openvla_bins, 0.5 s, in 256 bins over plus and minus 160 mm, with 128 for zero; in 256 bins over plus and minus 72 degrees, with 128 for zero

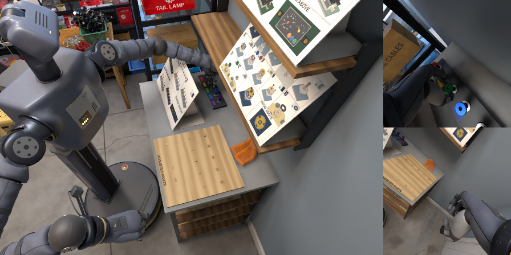R -172 294 689, 1 58 81, 93 -31 22, 11, tips 17 28 107, 17 66 108, 6 43 74, -10 40 66, -21 39 60. L 135 -271 1446, 2 69 72, 11 71 -69, 24, tips 15 -28 124, 24 -67 125, 6 -66 125, -10 -40 66, -21 -39 60. Base. Camera 1082, -1 -58 -81

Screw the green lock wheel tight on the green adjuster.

128 128 128 128 128 128 31 128 128 128 128 128 128 128 128 128 128 128 128 128 128 128 129 128 127 129 185 208 9 130 111 122 127 135 126 128 135 125 128 128 126 129 127 125 128 128 128
